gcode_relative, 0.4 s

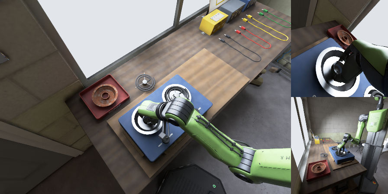R 484 -167 99, 0 0 -100, 100 -4 0, 22, tips 15 22 124, 15 72 125, 6 45 63, -10 43 56. Base. Camera 372 13 696, 26 -40 -88, -85 -52 -2

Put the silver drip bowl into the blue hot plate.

G91 G1 X0.1 Y-0.3 Z-8.5 A0.0 B0.0 C0.0 S6.5
